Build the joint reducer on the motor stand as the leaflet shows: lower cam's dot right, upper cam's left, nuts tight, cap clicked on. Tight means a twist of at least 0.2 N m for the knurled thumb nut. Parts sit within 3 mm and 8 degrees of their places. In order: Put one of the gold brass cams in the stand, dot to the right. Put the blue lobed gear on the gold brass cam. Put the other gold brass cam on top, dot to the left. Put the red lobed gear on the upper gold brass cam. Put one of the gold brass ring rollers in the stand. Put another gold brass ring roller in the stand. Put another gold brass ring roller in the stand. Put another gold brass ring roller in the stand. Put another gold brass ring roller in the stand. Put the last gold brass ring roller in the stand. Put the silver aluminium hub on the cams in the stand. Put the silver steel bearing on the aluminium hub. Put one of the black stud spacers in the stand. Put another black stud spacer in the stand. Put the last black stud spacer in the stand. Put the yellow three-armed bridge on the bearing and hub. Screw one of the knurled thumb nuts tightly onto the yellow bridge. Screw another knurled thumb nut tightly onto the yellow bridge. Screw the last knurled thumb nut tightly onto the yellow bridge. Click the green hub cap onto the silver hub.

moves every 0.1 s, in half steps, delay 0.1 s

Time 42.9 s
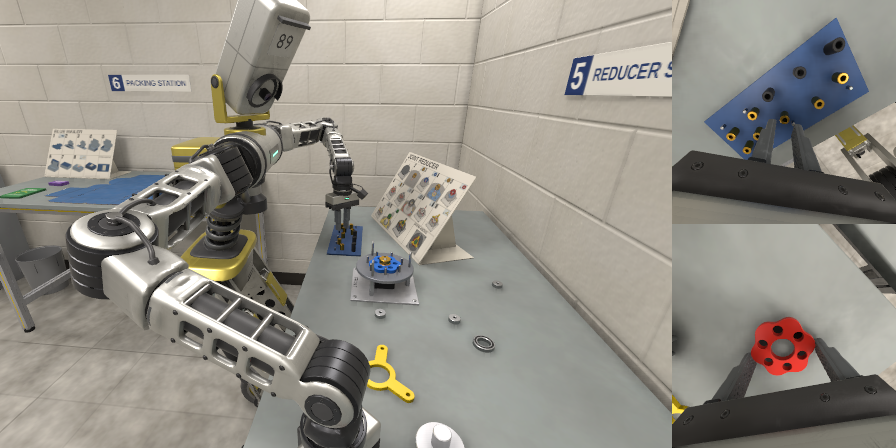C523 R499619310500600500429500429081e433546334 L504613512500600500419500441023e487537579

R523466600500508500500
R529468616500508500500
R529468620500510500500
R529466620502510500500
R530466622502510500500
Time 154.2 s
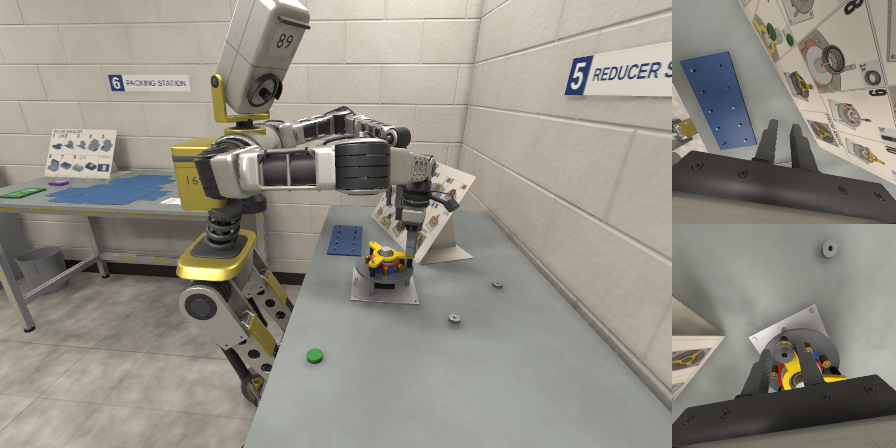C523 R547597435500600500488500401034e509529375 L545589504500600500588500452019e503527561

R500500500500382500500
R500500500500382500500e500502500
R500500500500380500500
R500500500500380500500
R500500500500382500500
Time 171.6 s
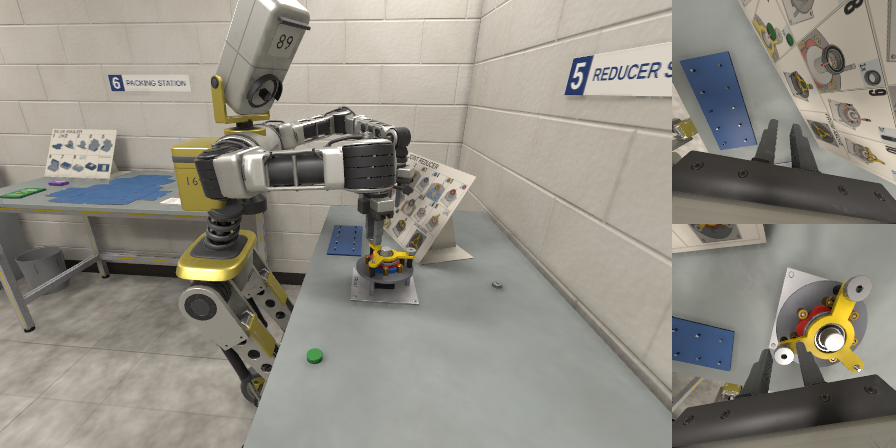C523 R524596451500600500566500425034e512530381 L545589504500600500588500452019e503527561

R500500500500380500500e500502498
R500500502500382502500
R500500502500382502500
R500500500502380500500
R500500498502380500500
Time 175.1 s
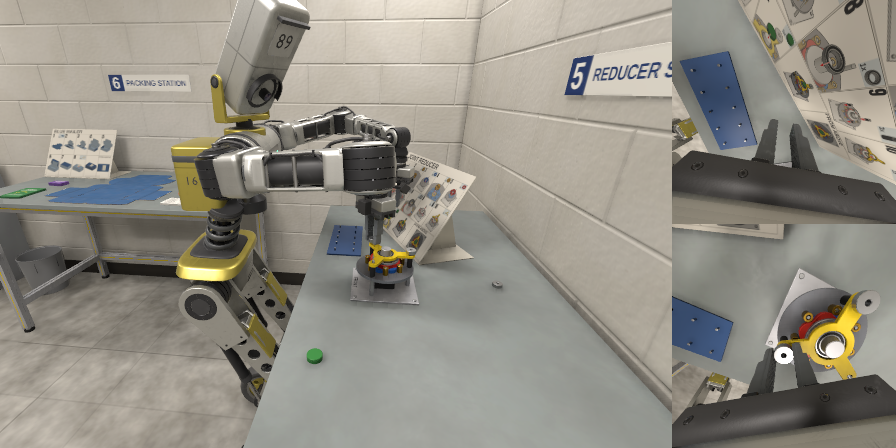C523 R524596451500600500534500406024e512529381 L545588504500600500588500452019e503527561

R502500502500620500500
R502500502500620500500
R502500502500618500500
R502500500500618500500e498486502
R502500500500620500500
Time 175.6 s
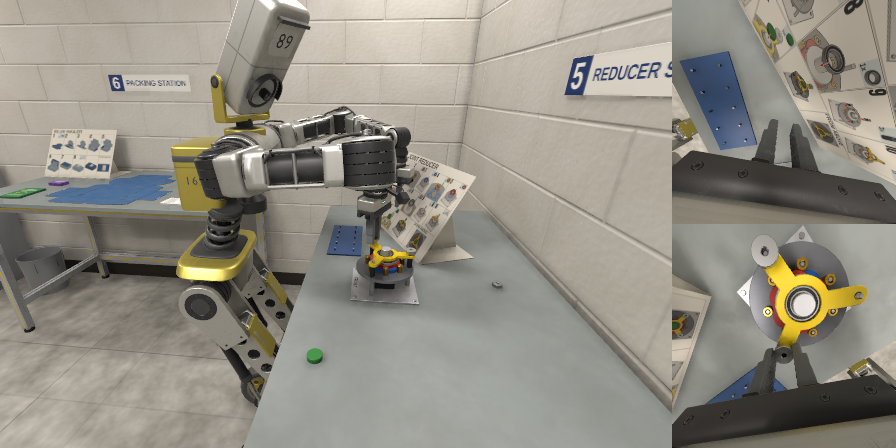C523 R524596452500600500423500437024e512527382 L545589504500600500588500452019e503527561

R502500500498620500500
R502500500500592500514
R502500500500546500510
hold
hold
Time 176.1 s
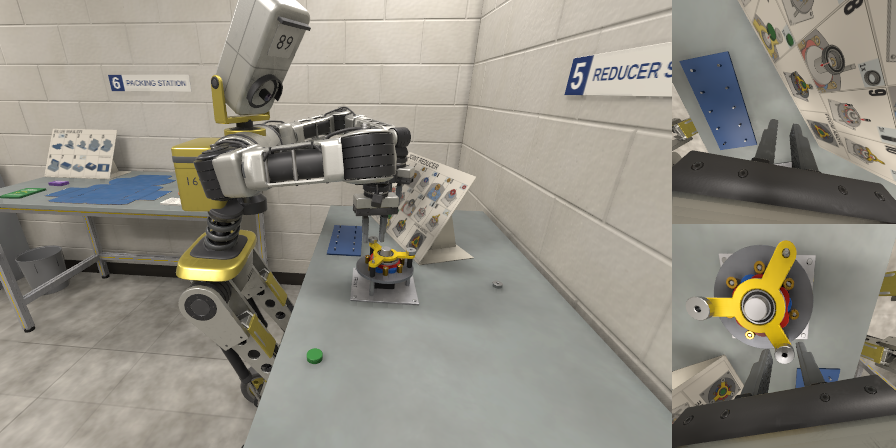C523 R524596452500600500401500486034e512526382 L545589504500600500588500452019e503527561

R500498500500472500500
R500498500500424500500
R500500500500392500500
R500502500500382500500
R500500500500382500500e500500498
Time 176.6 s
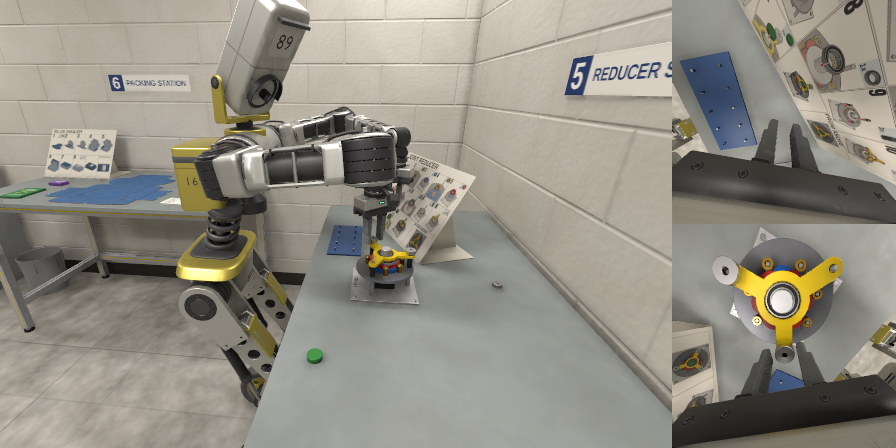C523 R524596452500600500434500425034e512528382 L545589504500600500588500452019e503527561

R500500500500382500500
R500500500500380500500
R500502500500380500500
R500500500500382500500
R500500500500382500500
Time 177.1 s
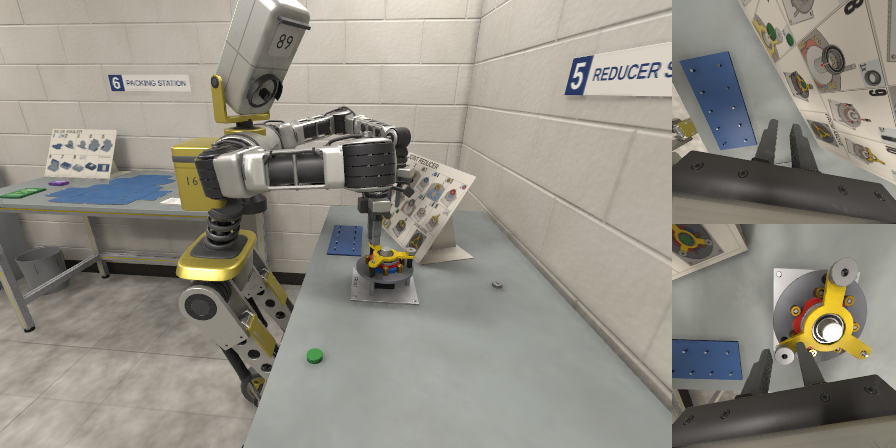C523 R524596452500600500538500408034e512529382 L545589504500600500588500452019e503527561

R500500500500380500500
R500500500500380500500e500500500
R500500500500382500500
R500500500500382500500
R500500500500380502500
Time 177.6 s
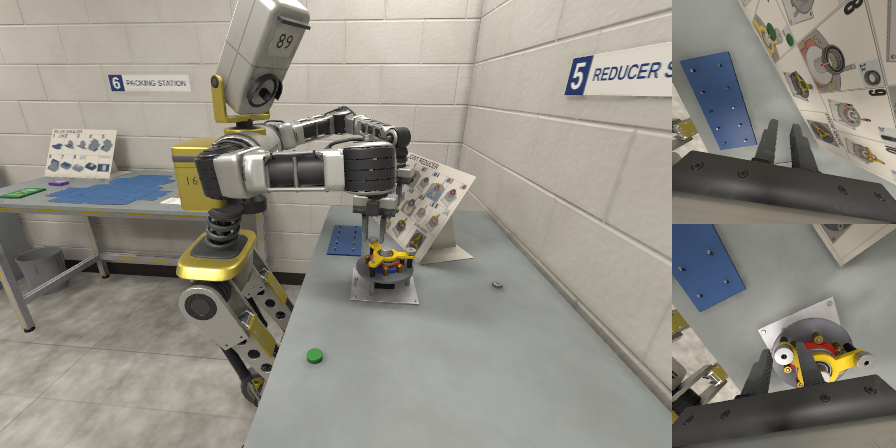C523 R524596452500600500600500505034e512531381 L545589504500600500588500452019e503527561

R500500500502380502500
R500500500502382500500
R500500500500382500500e500498500
R500500500500380500500
R500500500500380500500
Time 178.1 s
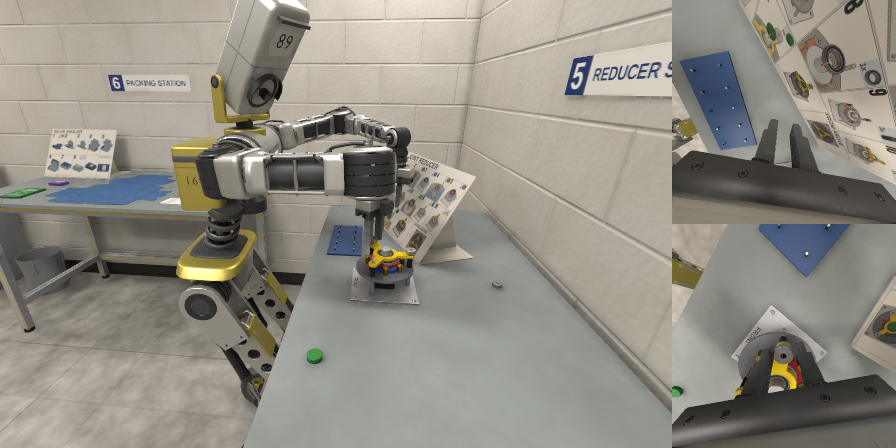C523 R524596452500600500549500587034e512532381 L545589504500600500588500452019e503527561

R500500500500382500500
R500500500500382500500
R500500500500380500500
R500500500500380500500e500498500
R500500500500408500476
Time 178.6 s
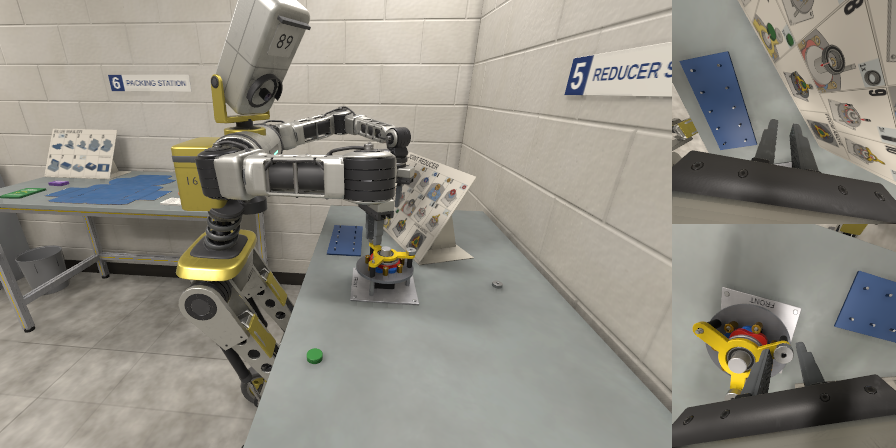C523 R524596451500600500442500582034e512533381 L545589504500600500588500452019e503527561

R500500500500456500500
hold
hold
R500500500500500500500
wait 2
R500500500500550500500
R500500500500600500500
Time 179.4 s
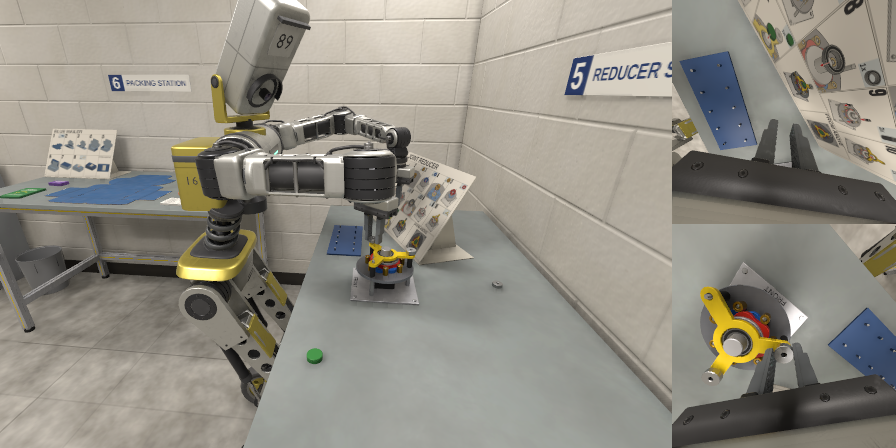C523 R524596452500600500431500572025e512533381 L545589504500600500588500452019e503527561

R500500500500618500500
R500500500500618500500e500490504
R500500500500618500500
R500500502500620500500
R500500502500620500500
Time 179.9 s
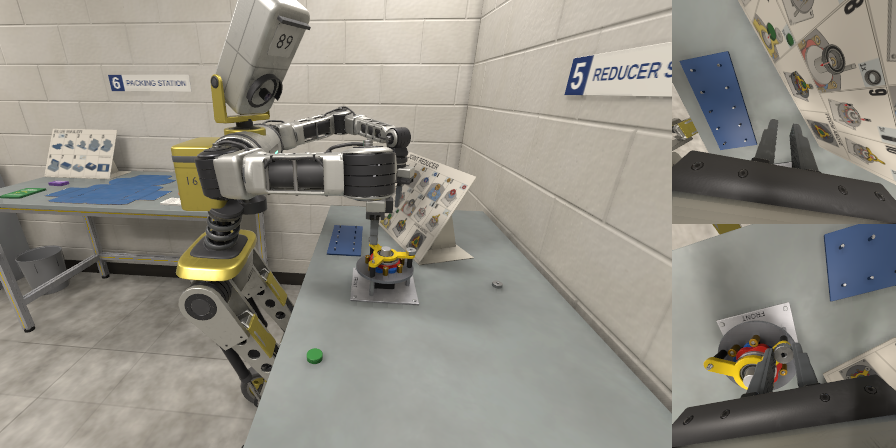C523 R524596451500600500543500590025e512532381 L545589504500600500588500452019e503527561

R500500502500618500500
R500500502500618500500
R500500502500620500500e500492502
R500500502500620500500
R500500502500618500500
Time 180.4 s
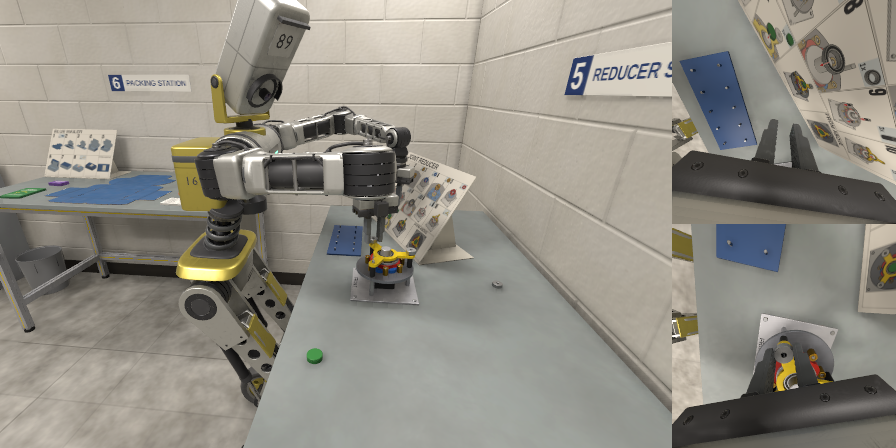C523 R524596451500600500600500500025e512531381 L545588504500600500588500452019e503527561

R502500502500618500500
R502500504500620500500e500490502
R502500502500620500500
R502500502500620500500
R502500502500620500500
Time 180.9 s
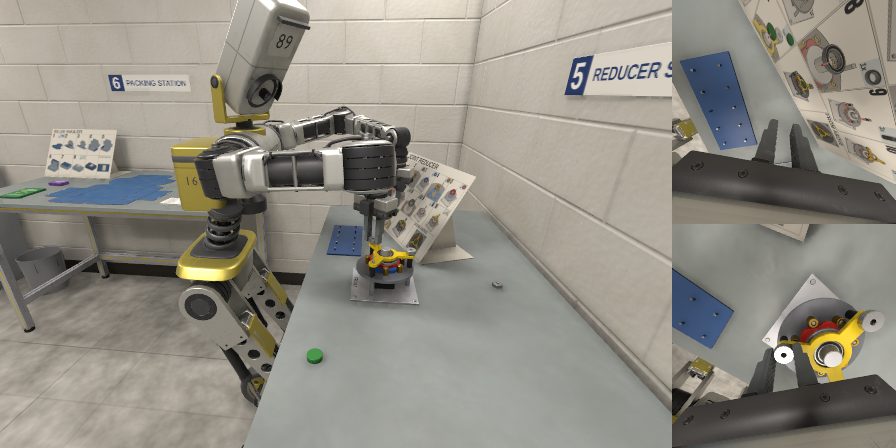C523 R524596451500600500554500416025e512529381 L545589504500600500588500452019e503527561

R502500502500618500500
R502500502500618500500e500488506
R502500502500620500500
R502500500500620500500
R502500500498620500500
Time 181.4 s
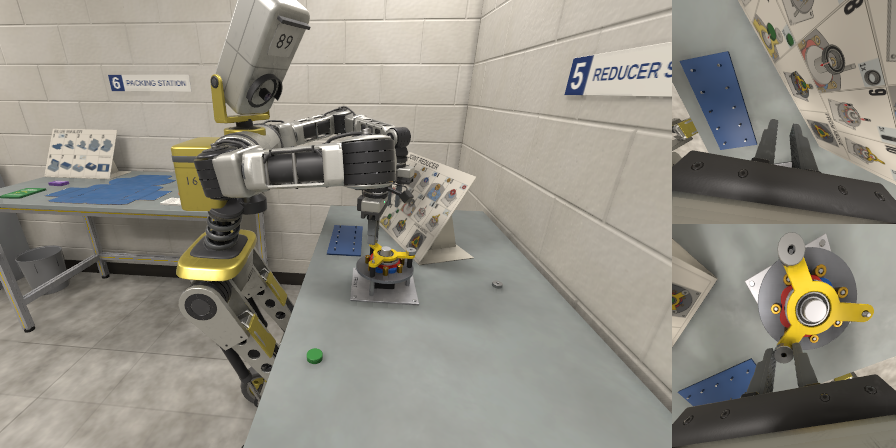C523 R524596451500600500447500415025e512528382 L545588504500600500588500452019e503527561

R502500500498620500500
R502500500500610500514
R502500500500570500509
hold
hold
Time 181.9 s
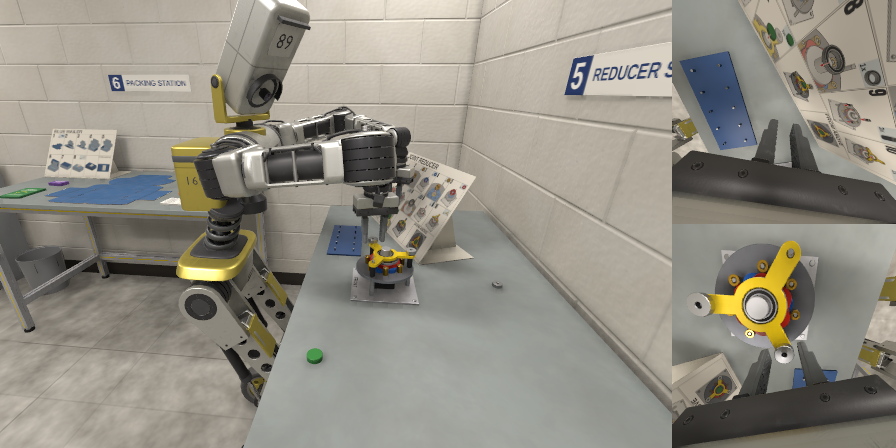C523 R524596452500600500401500485034e512527382 L545589504500600500588500452019e503527561

R500500500500492500500
R500500500500450500500e500498502
R500500500500406500500
R500500500500384500500
R500500500500380500500
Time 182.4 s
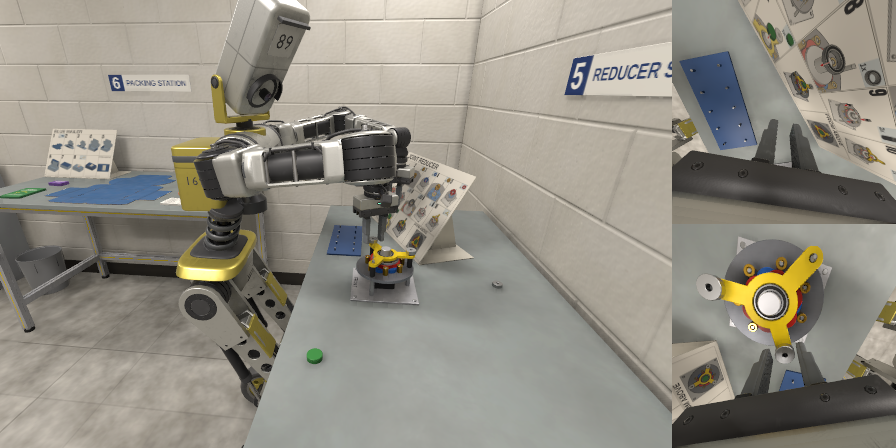C523 R524596452500600500418500442034e512527382 L545589504500600500588500452019e503527561

R500500500500382500500
R500500500500382500500e500502498
R500500500500380500500
R500500500500380500500
R500502500500382500500
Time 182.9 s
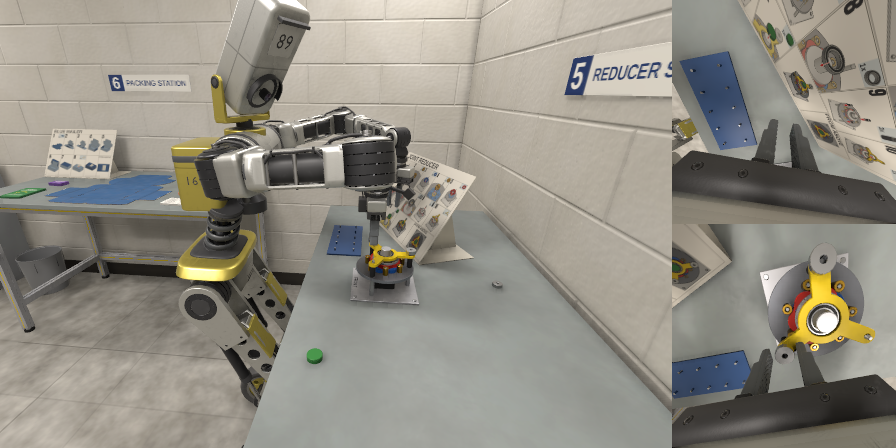C523 R524596452500600500517500401034e512529382 L545589504500600500588500452019e503527561

R500500500502382500500
R500500500502380500500
R500500500500380500500e500500500
R500500500500382500500
R500500500500382500500
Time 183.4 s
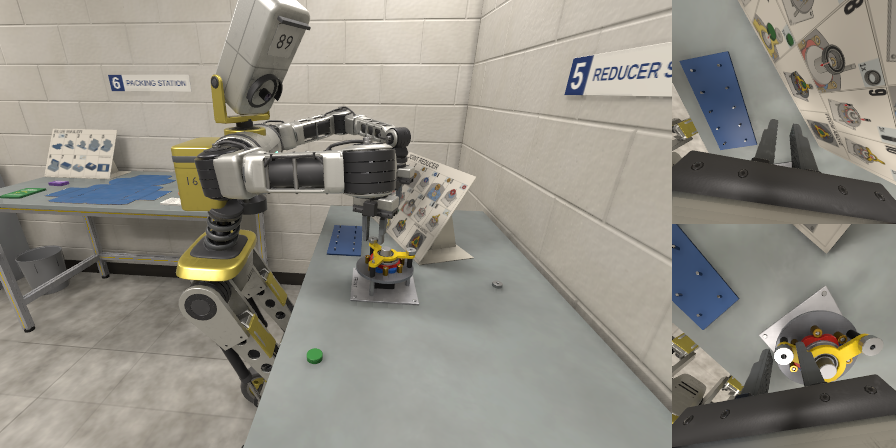C523 R524597452500600500596500472034e512531381 L545589504500600500588500452019e503527561

R500500500500380500500
R500500500500380500500
R500500500500382500500e500500500
R500500500500382500500
R500500500500380500500
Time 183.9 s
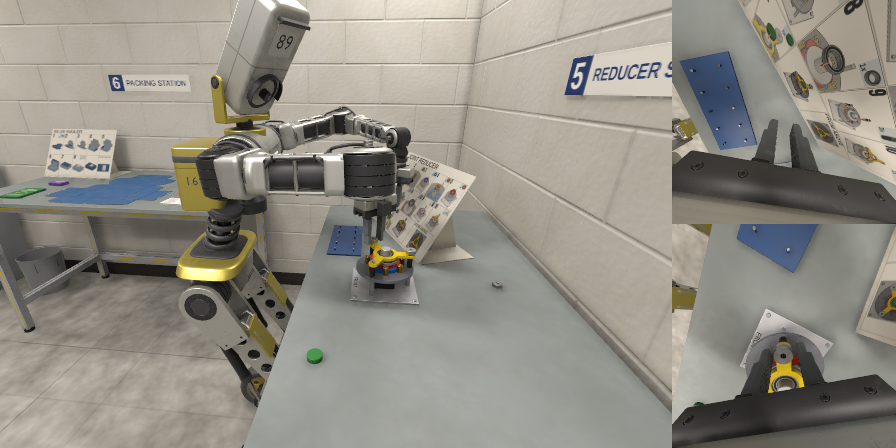C523 R524596452500600500567500574034e512532381 L545588504500600500588500452019e503527561

R500500500500380502500
R500500500500382500500
R500500500500382500500e500500500
R500500500500380500500
R500500500500388500476
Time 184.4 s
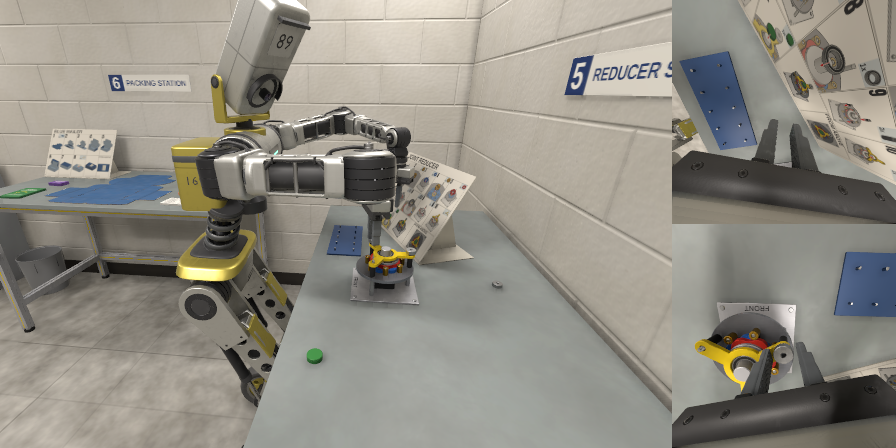C523 R524596452500600500452500588034e512533381 L545589504500600500588500452019e503527561

R500500500500430500500
R500500500
hold
R500500500500508500500
R500500500500550500500
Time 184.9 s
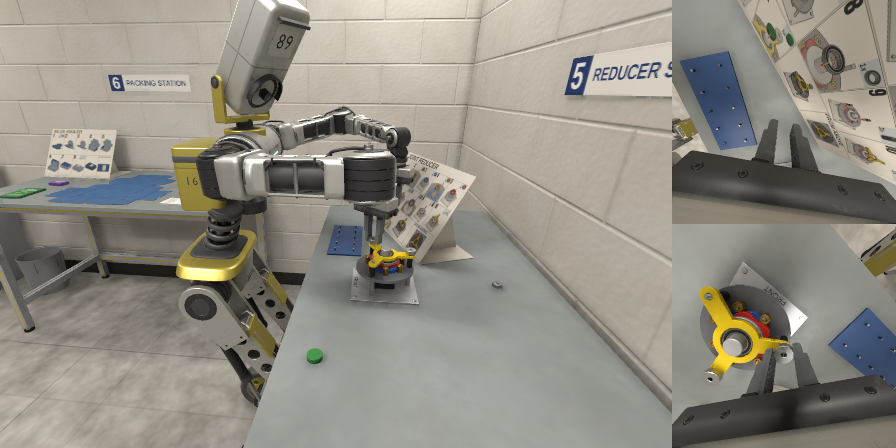C523 R524596452500600500428500569025e512534381 L545589504500600500588500452019e503527561

R500500500500594500500e500492502
R500500500500616500500
R500500500500618500500
R500500500500618500500
R500500502500620500500
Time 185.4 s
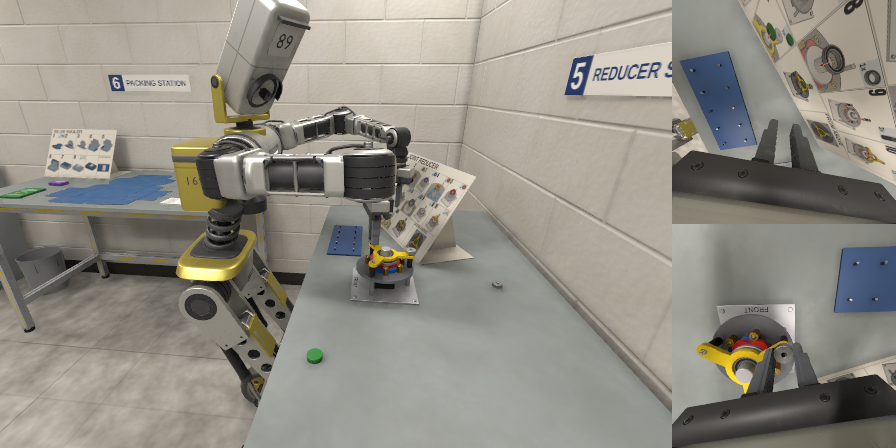C523 R524597451500600500511500599025e512533381 L545589504500600500588500452019e503527561

R500500502500620500500e500492502
R500500502500618500500
R500500502500618500500
R500500502500620500500
R500500502500620500500
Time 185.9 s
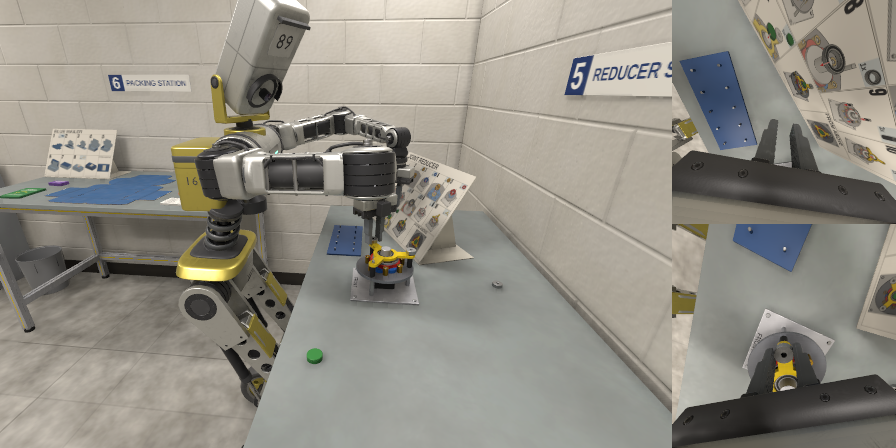C523 R524597451500600500594500533025e512532381 L545589503500600500588500452019e503527561

R500500502500620500500e500488504
R502500504500618500500
R502500504500618500500
R502500502500620500500
R502500502500620500500
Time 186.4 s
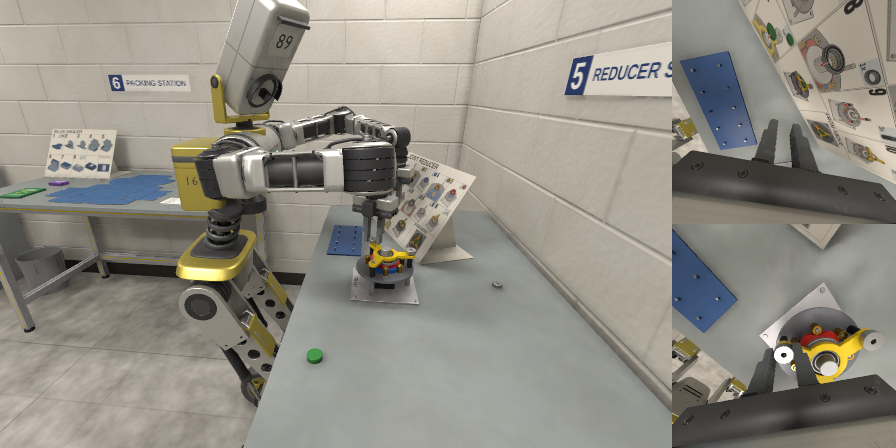C523 R524597451500600500571500430025e512530381 L545588503500600500588500452019e503527561

R502500502500620500500
R502500502500620500500e500488506
R502500502500618500500
R504500502500618500500
R502500500498620500500
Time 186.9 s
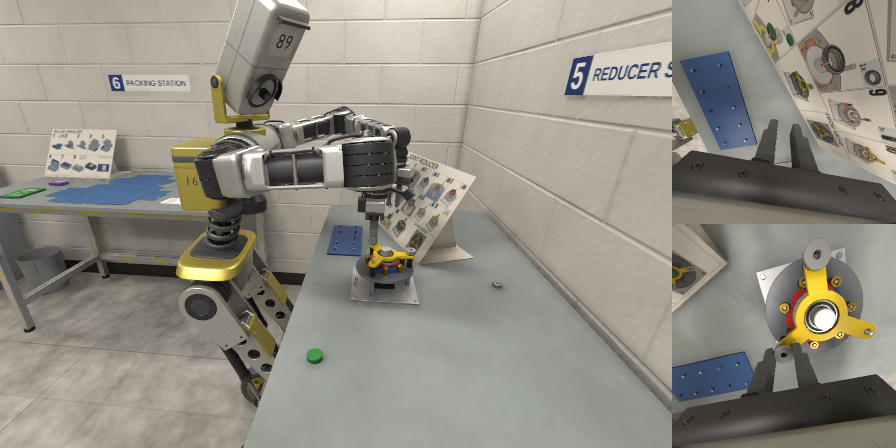C523 R524597451499600500468500405025e512528381 L545589504500600500588500452019e503527561

R502500500498620500500
R502500500498620500500
R502500500498612500500
R502500500498570500500e500488504
hold
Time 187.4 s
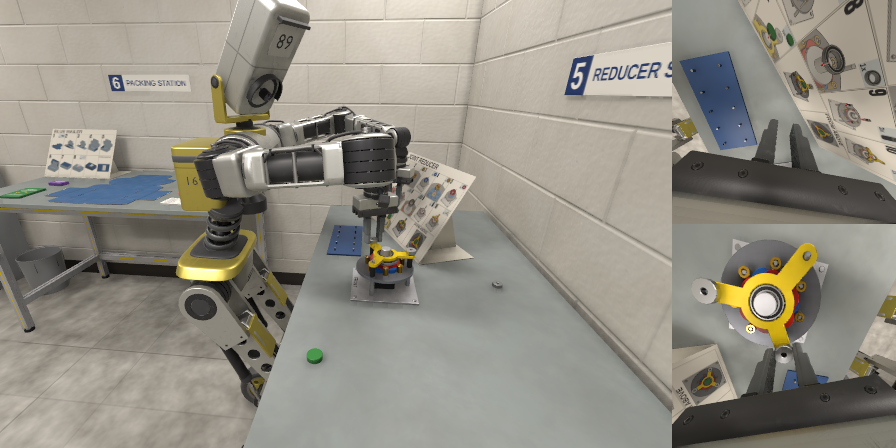C523 R524597452500600500402500481025e512526382 L545589504500600500588500452019e503527561

R502500500500504500500
hold
hold
R502500500500498500515
R502500500500498500509
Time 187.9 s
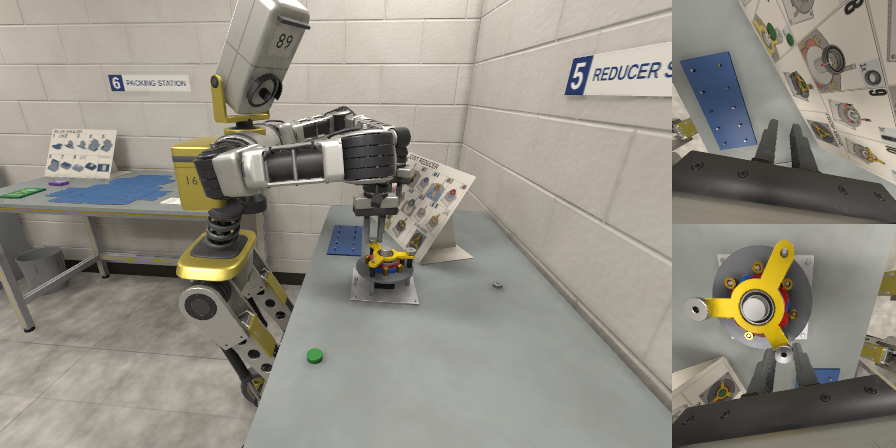C523 R524597452500600500401500486025e512526382 L545589504500600500588500452019e503527561

hold
hold
hold
hold
R498500500500500500504
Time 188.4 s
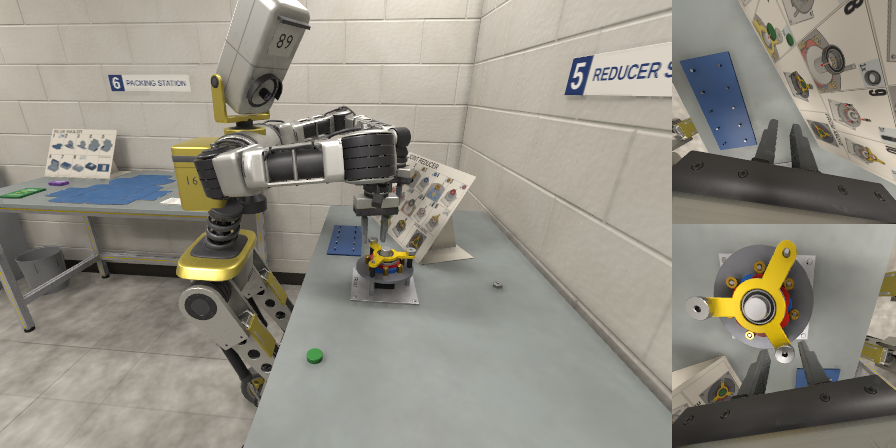C523 R524597452500600500401500485034e512526382 L545589504500600500588500452019e503527561

hold
R500500500500492500500
R502500500500452500500
R500500500500406500500
R500500498500386500500
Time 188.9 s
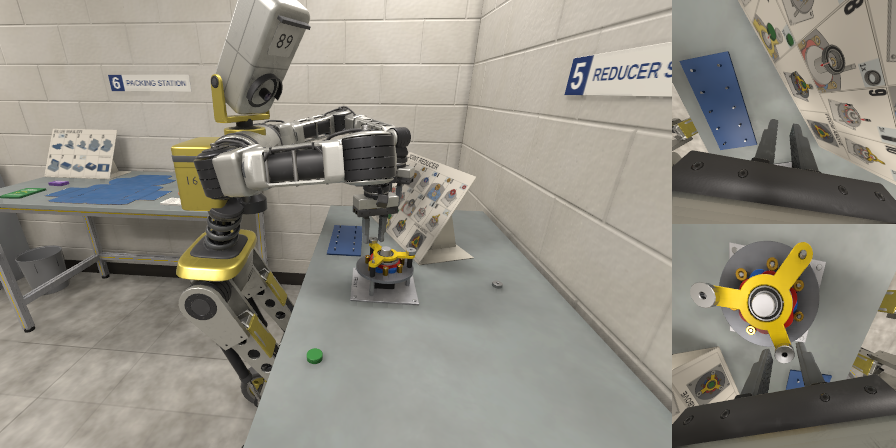C523 R524597452500600500419500442034e512527382 L545589504500600500588500452019e503527561

R500500500500382500500
R500500500500382500500
R500502500500382500500e500502500
R500500500502382500500
R500500500500380500500
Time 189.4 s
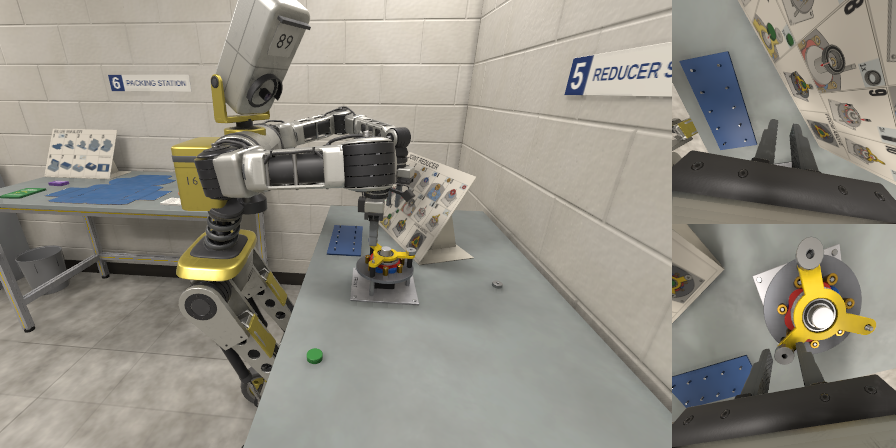C523 R524597452500600500505500400034e512529381 L545589504500600500588500452019e503527561

R500500500500382500500
R500500502500382500500
R500500500500382500500
R500500500500382500500e500502498
R500500500500382500500
